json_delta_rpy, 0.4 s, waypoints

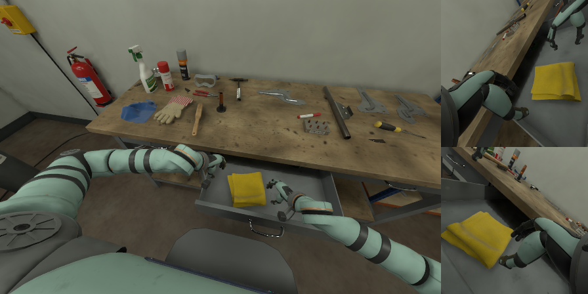R 359 -131 114, 6 27 -96, 96 26 13, 46, tips 12 10 104, 18 68 106, 3 69 105. L 375 93 191, 0 -9 -100, -87 50 -4, 40, tips 13 -13 104, 18 -66 105, 4 -66 105. Base. Head 12 48. Camera 95 16 702, 61 14 -78, 21 -98 -1

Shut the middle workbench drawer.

{"right": {"position": {"x": -64.1, "y": -66.7, "z": 51.1}, "rotation": {"roll": 2.1, "pitch": -16.2, "yaw": 4.3}, "index": {"index_x": 0.0, "index_y": -0.1, "index_z": 0.0}, "middle": {"middle_x": -0.1, "middle_y": 0.1, "middle_z": 0.0}}, "left": {"position": {"x": -0.1, "y": -0.3, "z": 0.1}, "thumb": {"thumb_x": 0.1, "thumb_y": 0.1, "thumb_z": 0.0}, "index": {"index_x": 0.0, "index_y": -0.1, "index_z": 0.0}, "middle": {"middle_x": 0.0, "middle_y": -0.1, "middle_z": 0.0}}, "head": {"pan": 0.1, "tilt": -0.1}}
